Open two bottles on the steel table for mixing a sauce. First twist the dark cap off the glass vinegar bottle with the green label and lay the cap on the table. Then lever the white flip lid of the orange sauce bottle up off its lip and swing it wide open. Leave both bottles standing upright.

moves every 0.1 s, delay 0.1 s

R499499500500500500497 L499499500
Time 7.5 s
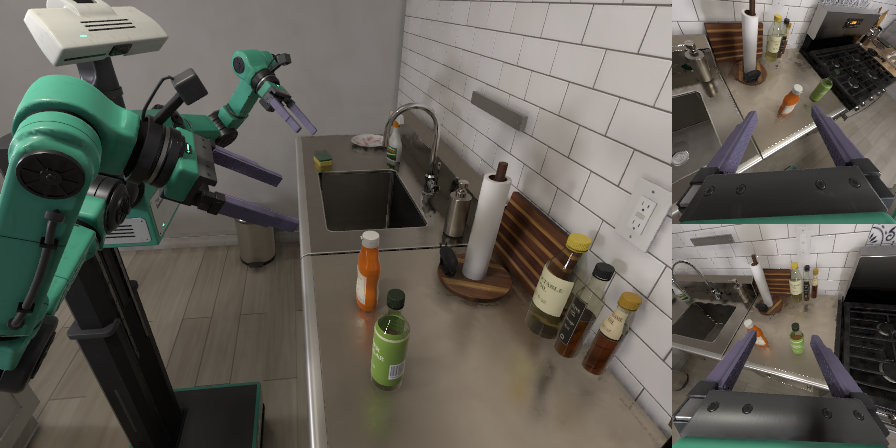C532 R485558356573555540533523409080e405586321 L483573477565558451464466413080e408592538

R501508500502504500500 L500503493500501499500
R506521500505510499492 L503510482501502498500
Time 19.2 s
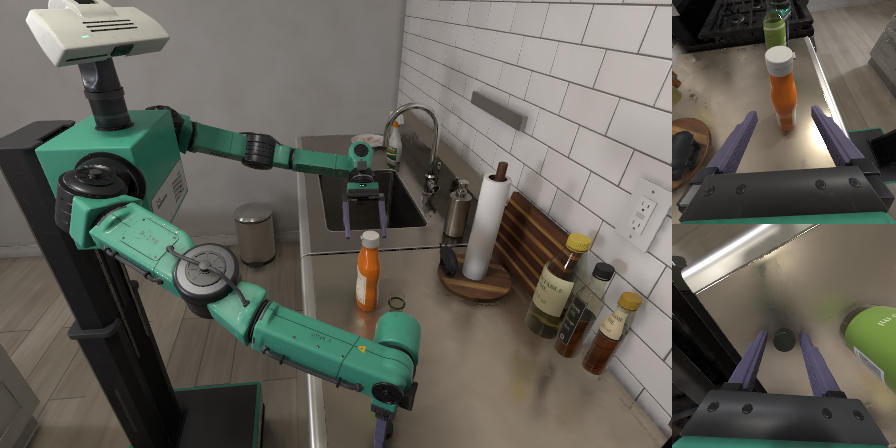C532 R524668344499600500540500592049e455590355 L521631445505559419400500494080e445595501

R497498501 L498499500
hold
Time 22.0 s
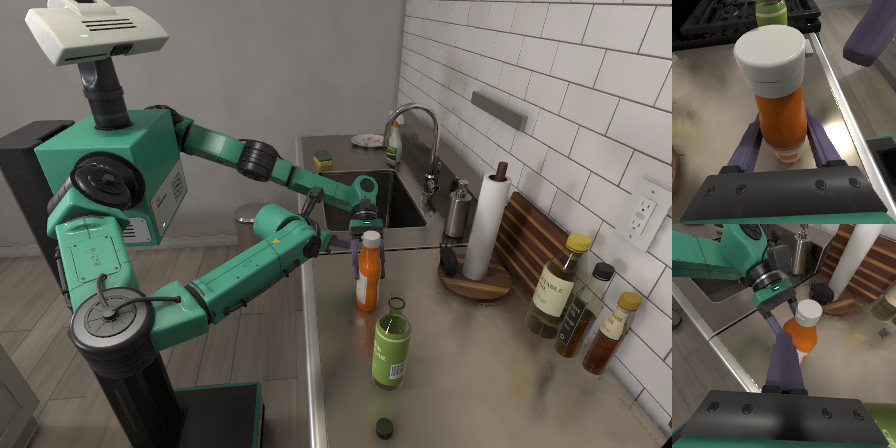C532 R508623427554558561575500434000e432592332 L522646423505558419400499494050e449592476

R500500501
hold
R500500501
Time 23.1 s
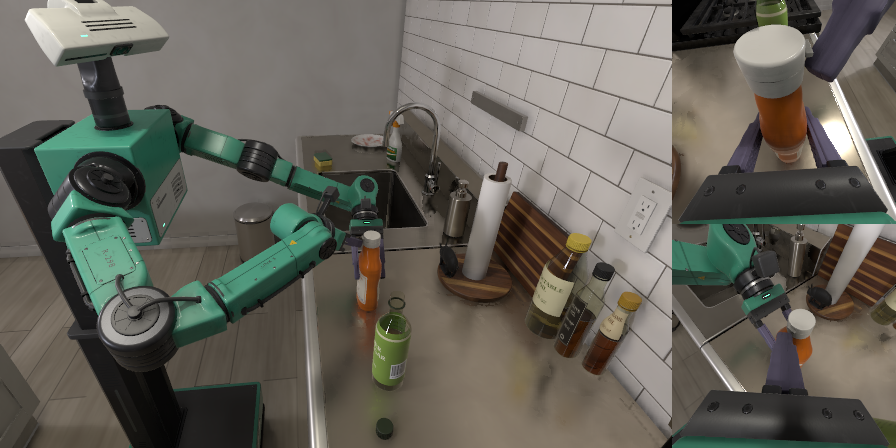C532 R515624428554558561575500434000e437595336 L522646423505558419400499493050e449592476

R500490501
R500487501
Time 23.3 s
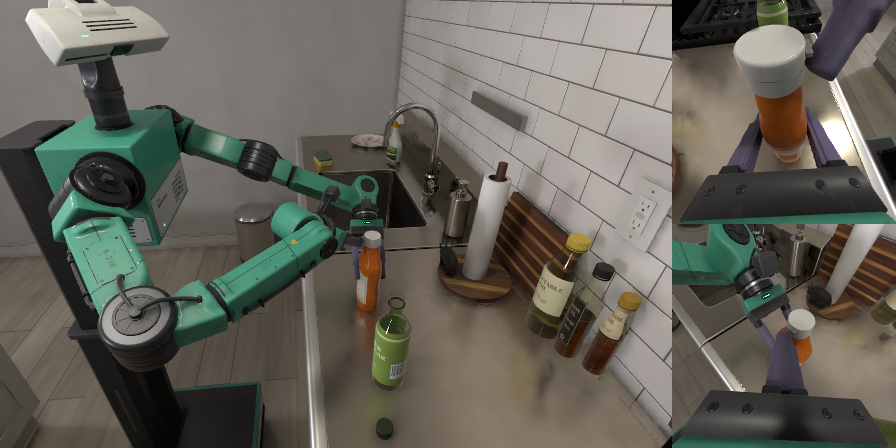C532 R515622428553558561575501434000e437594336 L523646423505558419400499493050e449592476

R502486501
R505484501
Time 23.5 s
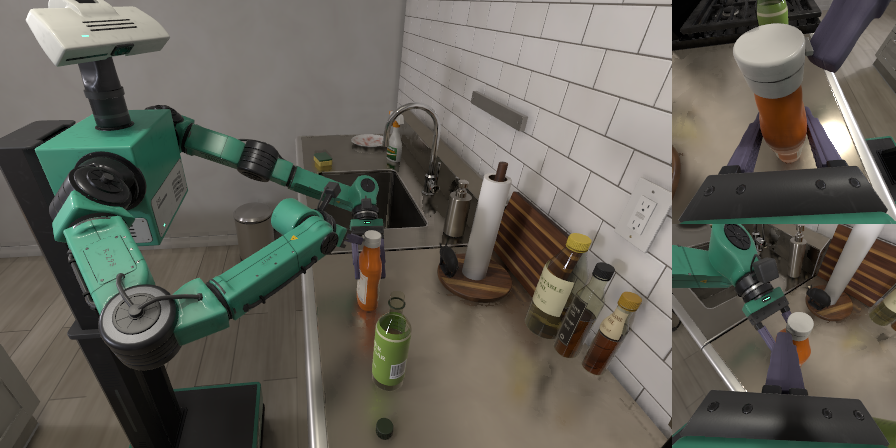C532 R515620428554558561575500434000e438594336 L523646423505558419400499493050e449592476

R509485501
R513486502
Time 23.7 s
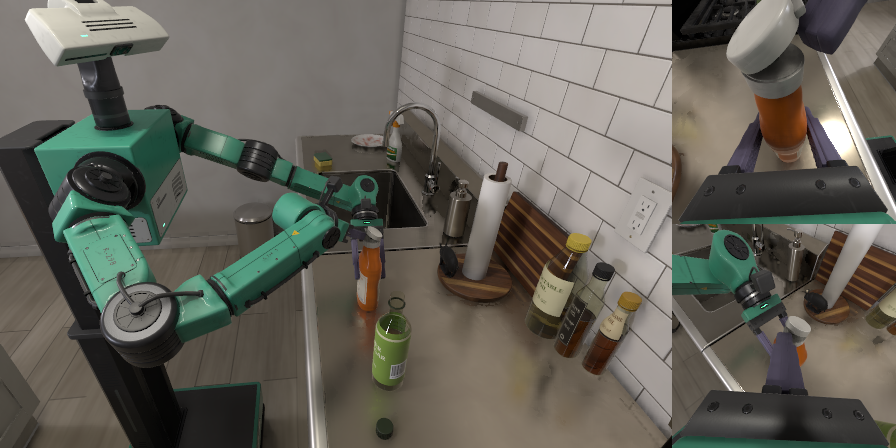C532 R517617429554558561575500434000e439593337 L522646423505558419400500493050e449592476

R518490502 L498499501500500500500
R520493503
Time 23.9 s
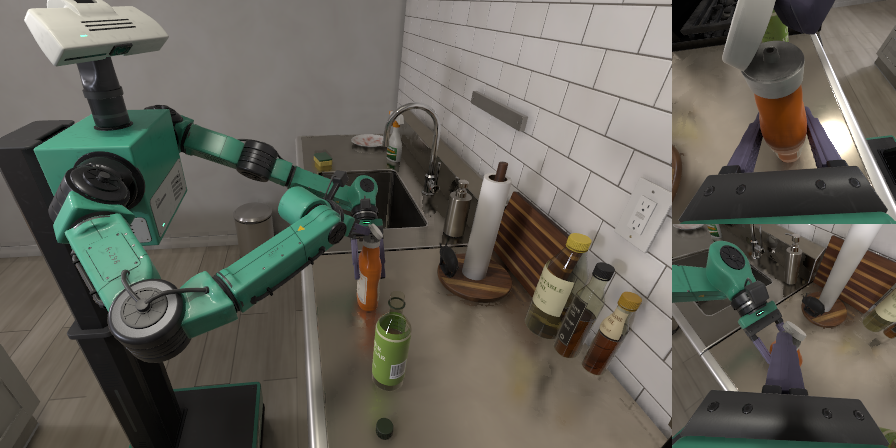C532 R521614429554558561575500434000e442594339 L522646423505558419400500493050e449592476

R520495504
R519495505
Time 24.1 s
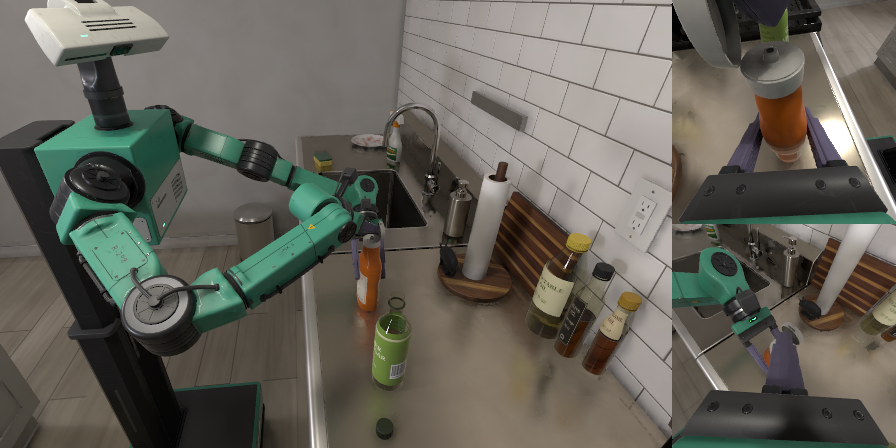C532 R525614429554558561575500434000e443594341 L522646423505558419400500493050e449592476

R517497505
R514499504
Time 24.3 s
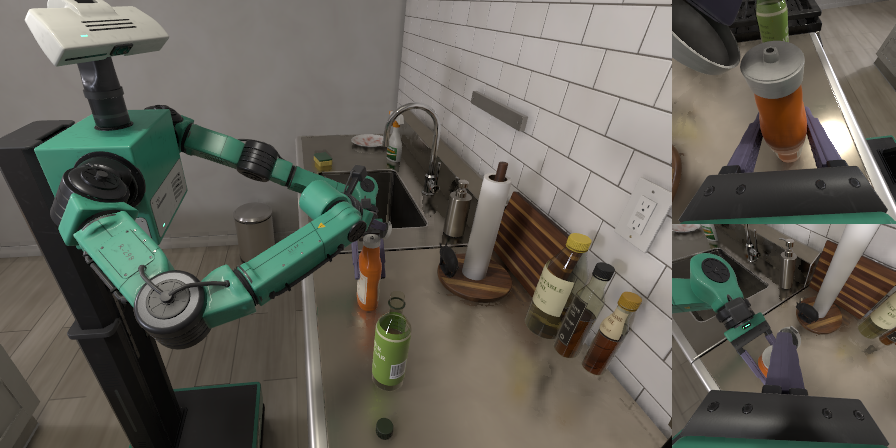C532 R530613431554558561575500434000e447594345 L522646423505558419400500493050e449592476

R509500503
R504501501
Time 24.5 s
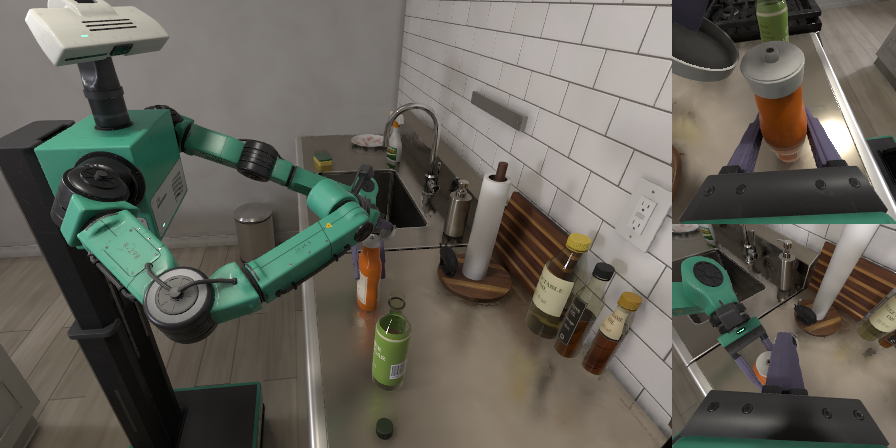C532 R532613431554558561575500434000e448594347 L522646423505558419400500493050e449592476

R501501501
hold
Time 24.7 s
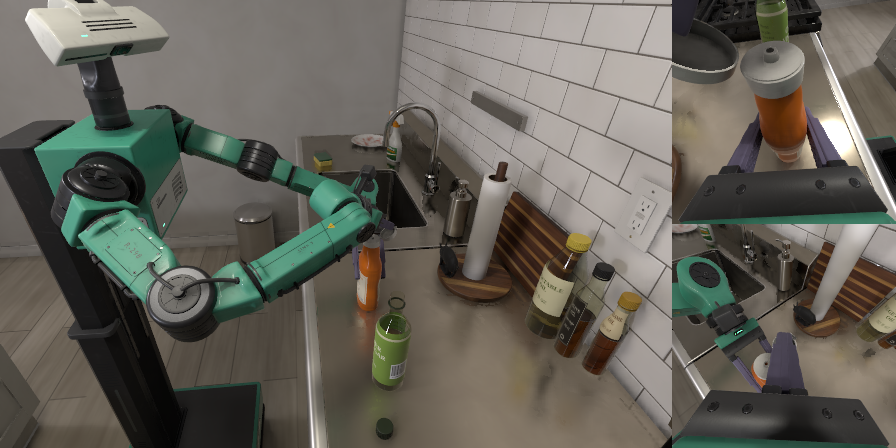C532 R533613431554558561575500434000e448594347 L522646423505558419400500493050e449592476

hold
hold
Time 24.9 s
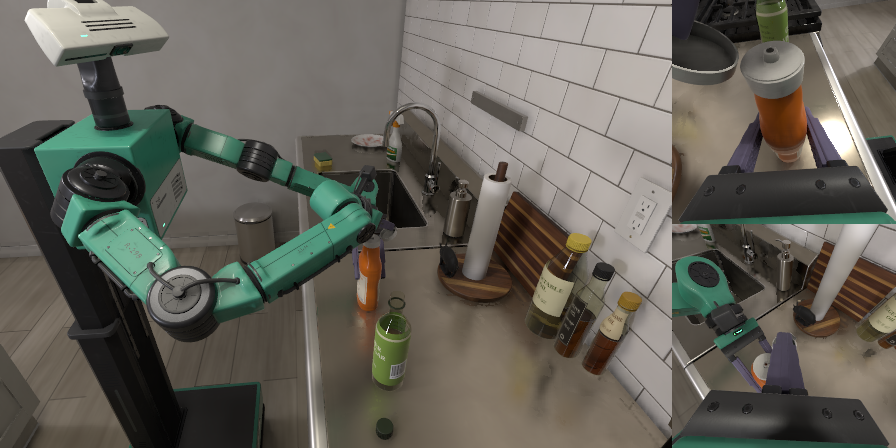C532 R533614431554558561575500434000e448595347 L522646423505558419400500493050e449592476

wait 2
R500500500
R501500500
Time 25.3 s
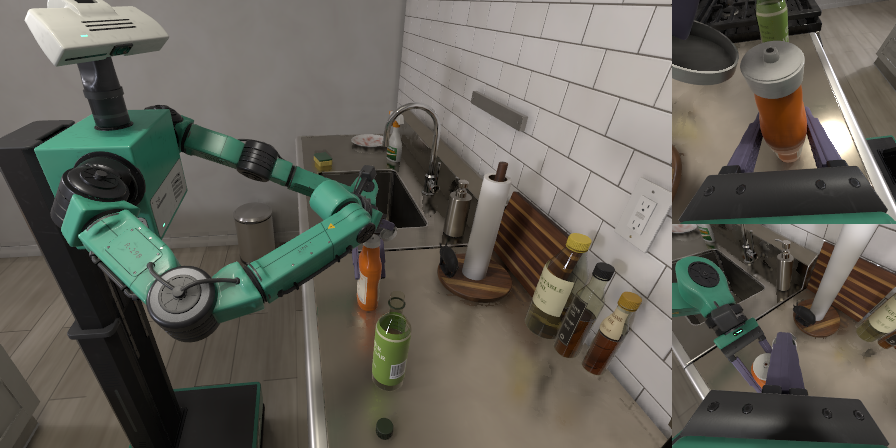C532 R533614431554558561575500434000e448595347 L522646423505558419400500493050e449592476

hold
hold
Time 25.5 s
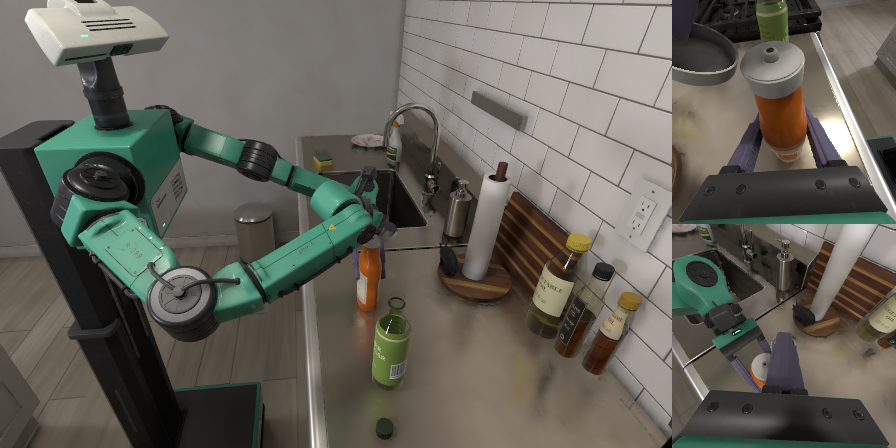C532 R533614431554558561575500434000e448595347 L522646423505558419400500493050e449592476

hold
R494489496 L497499501500500500530
R489478490500500500540
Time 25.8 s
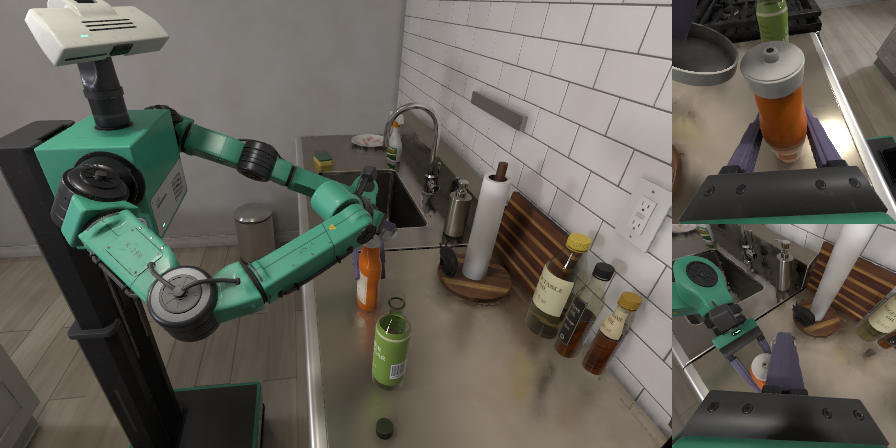C532 R533613431554558561575500434000e448594347 L522646423505558419400500493050e449592476

R482468482500500500540
R476464476500500500540 L497497501e498503506
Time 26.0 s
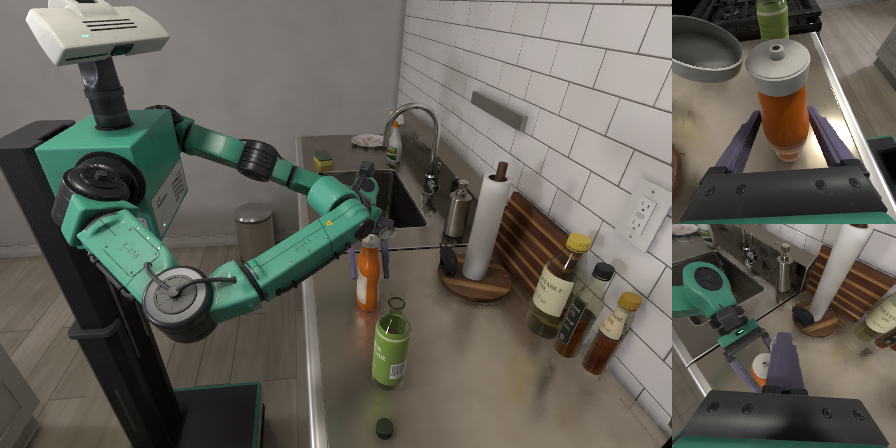C532 R531608428554557561575500434013e446591343 L523646424505558419400499493080e449592476

R475465475500500500540 L496492507e497511521
R477471478500500500540 L495487516
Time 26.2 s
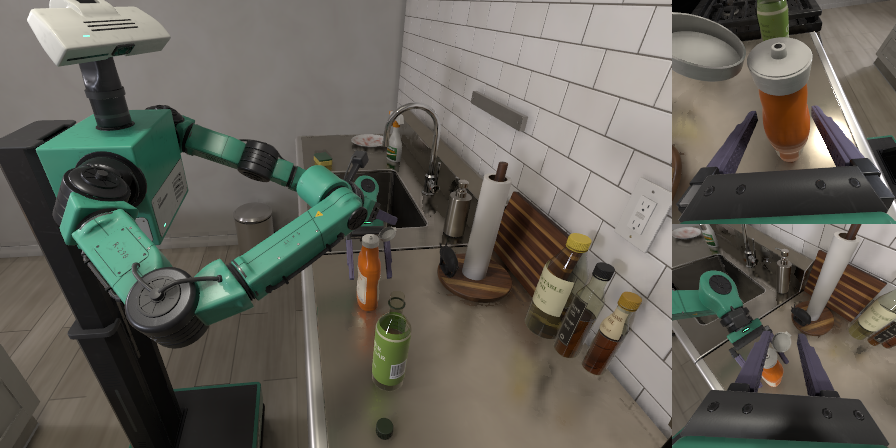C532 R526600422555557561575500433055e442588338 L523646424505558419400500493080e449594480

R482477484 L494481527
R487483489 L495476534
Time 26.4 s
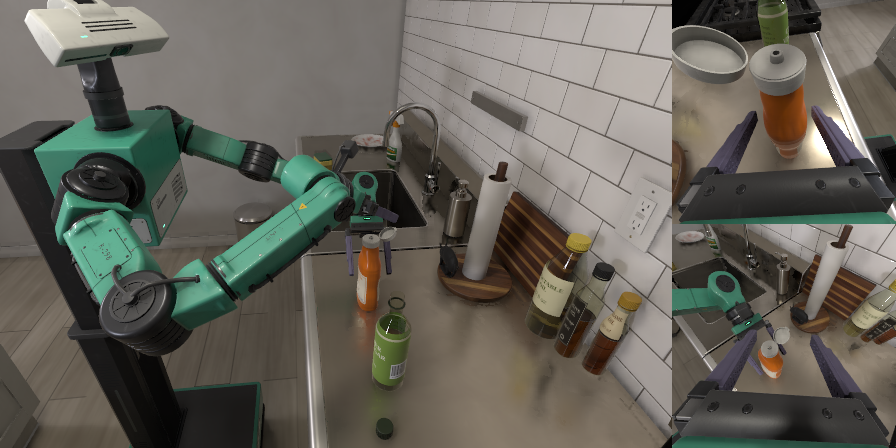C532 R522596418555557561574500433080e440587336 L522644426505559419400500493080e448596484

R493491494 L496475535
L496476531
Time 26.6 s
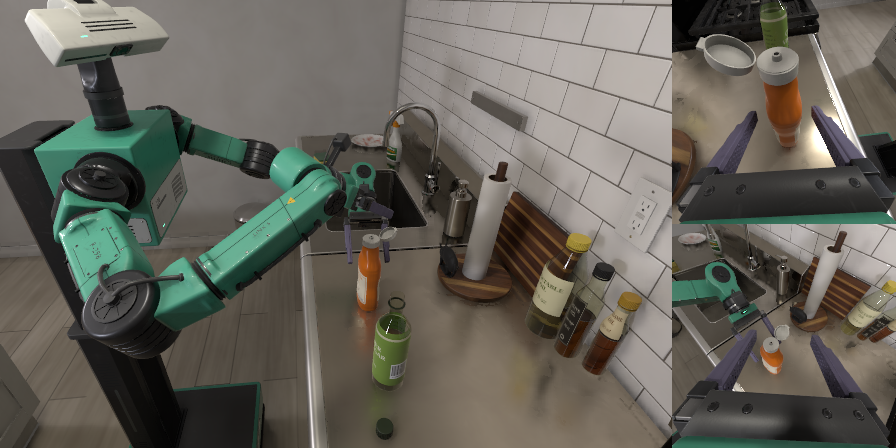C532 R519592416555557561574500433080e438585333 L522639434506559419400500493080e447597492

R499499500 L496480525
L497484520
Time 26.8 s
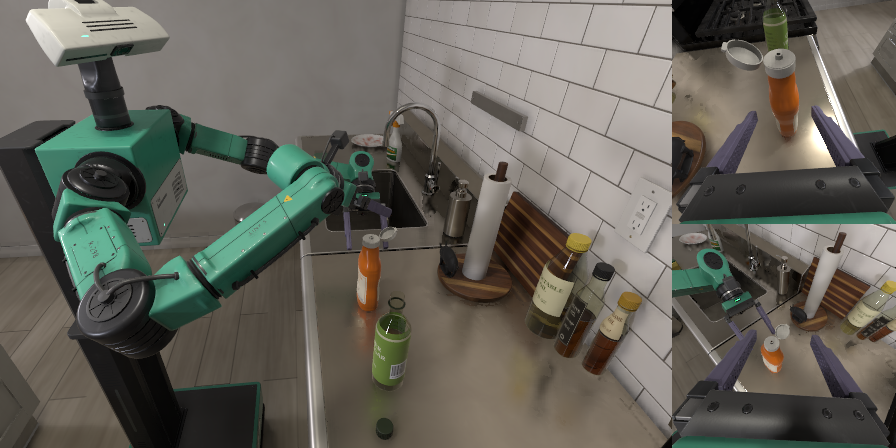C532 R519591415555557561575500433080e438585333 L521633442506558419400500493080e445596499

L497490511
hold
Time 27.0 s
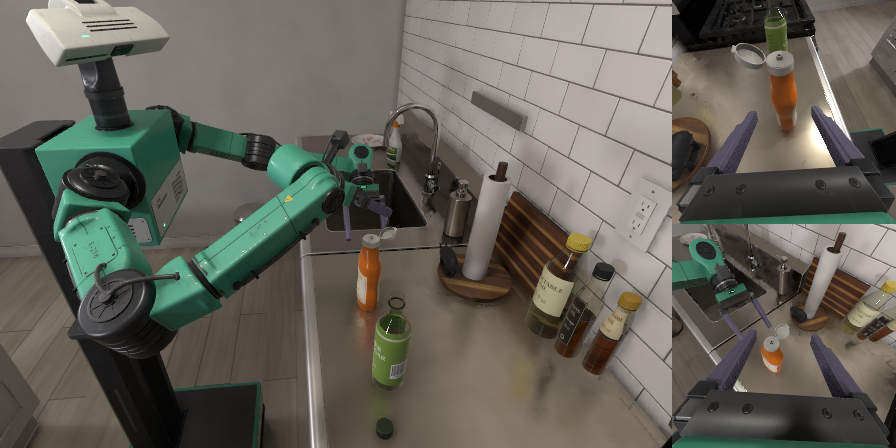C532 R519591415555557561575500433080e438585333 L521630446506558419400500493080e445595501

hold
hold
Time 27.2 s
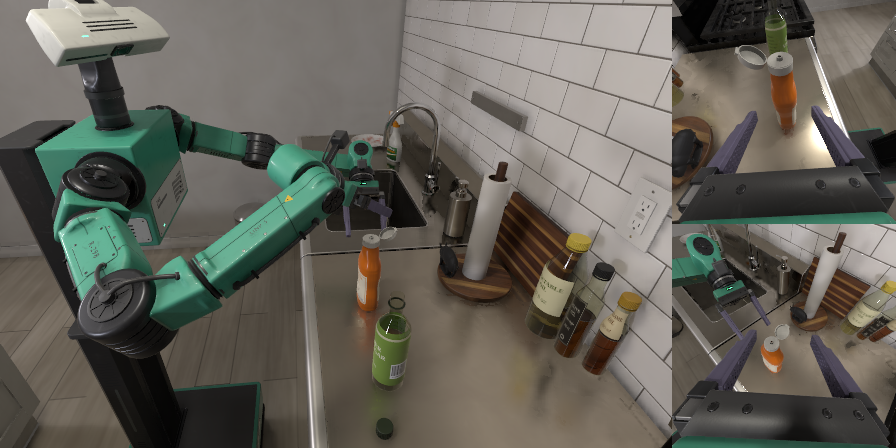C532 R519591415555557561575500433080e438585333 L521630446505558419400500493080e445595501

hold
hold
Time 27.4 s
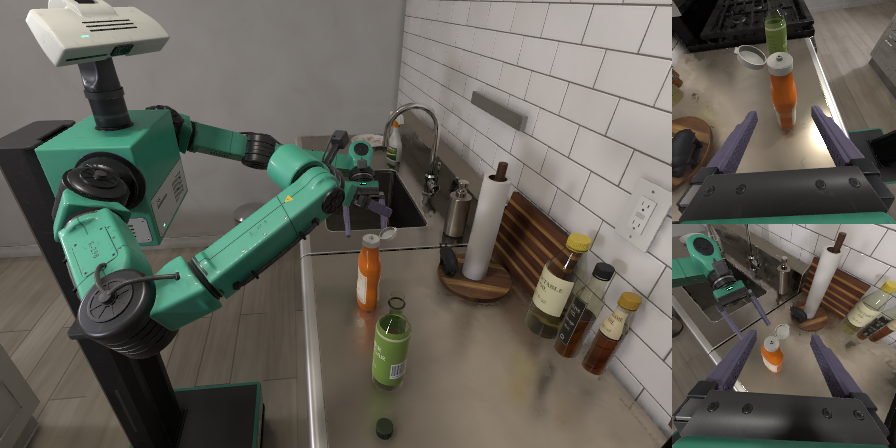C532 R519591415555557561575500433080e438585333 L521630446505558419400500493080e445595501

hold
hold
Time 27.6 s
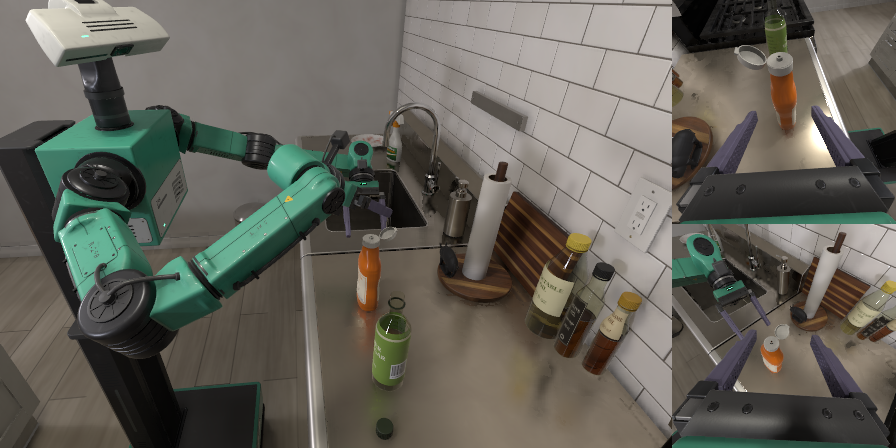C532 R519591415555557561575500433080e438585333 L521630446505558419400500493080e445595501

hold
hold
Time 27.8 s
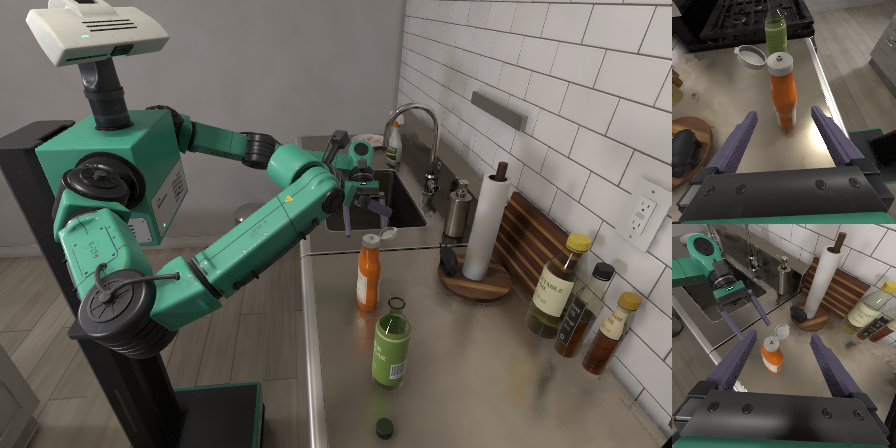C532 R519591415555557561575500433080e438585333 L521630446505558419400500493080e445595501

hold
hold
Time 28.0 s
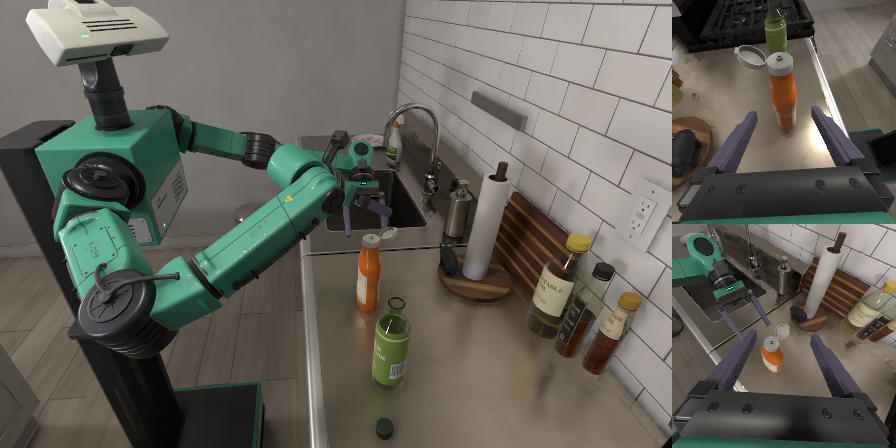C532 R519591415555557561575500433080e438585333 L521630446505558419400500493080e445595501

hold
hold
hold
hold
hold
hold
L498499501
done
